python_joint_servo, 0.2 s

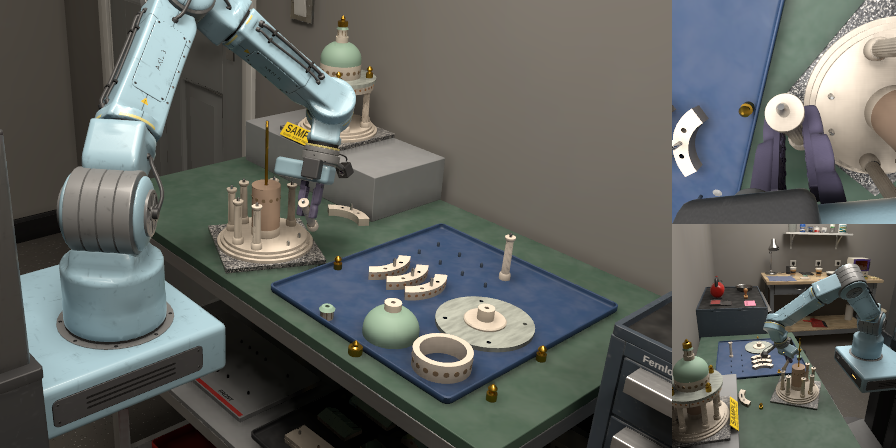R joints -46 51 -52 107 11 75 111, 484 67 111, -34 -17 -93, -45 89 0, 12. Torso joints 530. Camera -429 -1001 729, 61 67 -42, 75 -66 5
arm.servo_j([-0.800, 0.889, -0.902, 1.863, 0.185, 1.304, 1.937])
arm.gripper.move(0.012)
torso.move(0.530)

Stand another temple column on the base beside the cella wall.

arm.servo_j([-0.666, 0.928, -0.754, 1.683, -0.053, 1.653, 2.142])
arm.gripper.move(0.000)
